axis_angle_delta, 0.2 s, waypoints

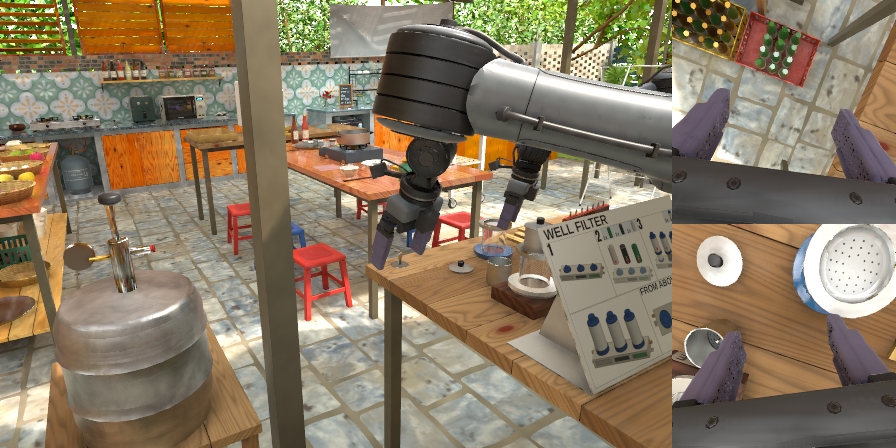R 503 -446 938, 24 4 -97, 6 -100 -3, 75. L 526 118 1028, 33 -8 -94, -25 -97 0, 94. Base. Camera 127 820 1354, 58 -75 -32, -80 -60 -3

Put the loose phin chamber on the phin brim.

right position: -1.9 4.6 -1.5; rotation: 0.01 -0.21 0.98 14.3; gripper: 7.8
left position: 0.0 0.0 0.0; rotation: 0.28 -0.95 0.12 0.1
base: 0.0 0.0 0.0
